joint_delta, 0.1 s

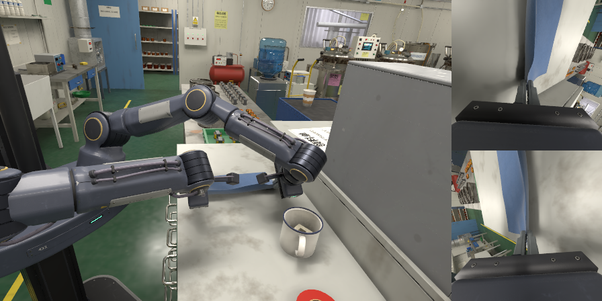R joints -10 78 56 67 -29 63 10, 403 246 34, -43 56 -71, 55 -46 -69, 3. L joints 12 63 12 39 -65 106 46, 561 435 33, -46 53 -72, -55 46 69, 3. Torso joints 577. Camera 790 -213 456, -50 75 -43, 82 57 6

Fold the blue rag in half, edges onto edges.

R526526512483517513469501 L477550478442479526481498
